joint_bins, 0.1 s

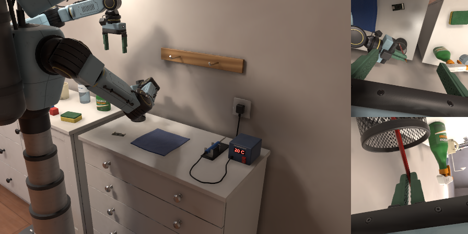R joints 45 9 -48 61 91 -39 -60, 596 59 153, 37 85 -37, -92 40 0, 6. L joints 100 18 -81 80 97 -104 64, 484 63 390, 0 0 -100, 0 100 0, 110. Torso joints 366. Camera -545 -1043 673, 74 54 -39, 59 -81 1

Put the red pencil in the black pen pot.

128 128 128 127 129 128 127 1 128 128 128 128 128 128 128 255 128
